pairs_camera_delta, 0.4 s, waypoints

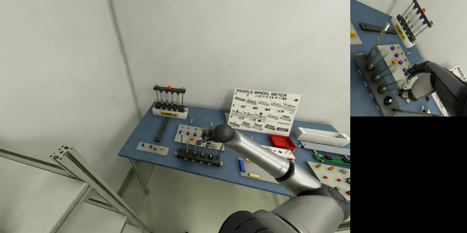R 161 133 610, 1 77 64, -4 -64 77, 36, tips 12 15 105, 20 63 105, 5 64 106, -8 34 55. Base. Head -24 40. Camera 1509, 0 -77 -64

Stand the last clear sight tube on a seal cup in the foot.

position x=+32 y=-129 z=+97 rotation rx=+0.1 ry=+2.6 rz=+2.9 thumb thumb_x=+0 thumb_y=+0 thumb_z=+0 index index_x=+0 index_y=+1 index_z=+0 middle middle_x=+0 middle_y=+0 middle_z=+0 ring ring_x=+0 ring_y=+0 ring_z=+0 | base forward=+0 left=+0 turn_left=+0.0
